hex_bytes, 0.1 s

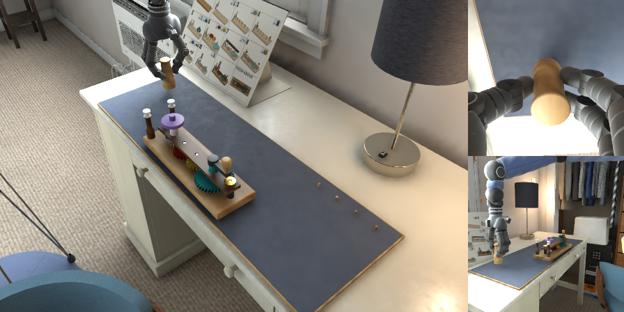R -211 607 1096, 0 100 0, -87 0 -49, 24, tips 0 -23 176, 15 23 178, -15 23 178. Base. Camera 701, -1 66 75, 100 1 0

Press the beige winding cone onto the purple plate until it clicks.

800800800800800800EF8800800800800800800800800800800800800
